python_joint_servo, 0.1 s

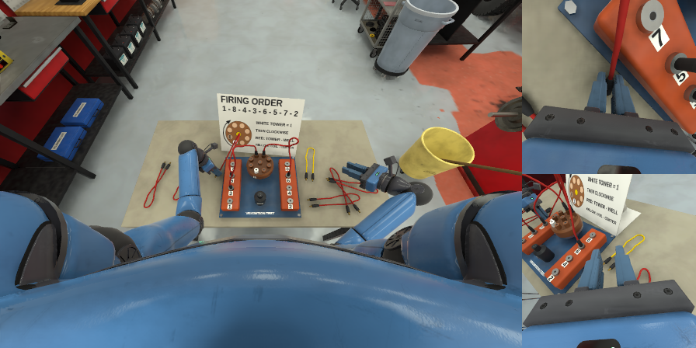R joints 53 -1 114 67 -105 109, 432 -348 221, 66 61 -44, 68 -73 0, 23. L joints 12 14 80 21 -98 118, 515 225 26, 0 -36 -93, -80 -56 21, 14. Torso joints 806. Base. Head 0 63. Camera 93 0 832, 45 0 -89, 0 -100 0
right.servo_j([0.918, -0.012, 1.994, 1.175, -1.831, 1.907])
right.gripper.move(0.023)
left.servo_j([0.201, 0.246, 1.400, 0.361, -1.712, 2.053])
left.gripper.move(0.014)
torso.move(0.806)
base.move(0.000, 0.000, 0.000)
head.move(0.000, 1.099)

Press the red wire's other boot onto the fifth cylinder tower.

left.servo_j([0.201, 0.246, 1.406, 0.361, -1.717, 2.055])
left.gripper.move(0.000)
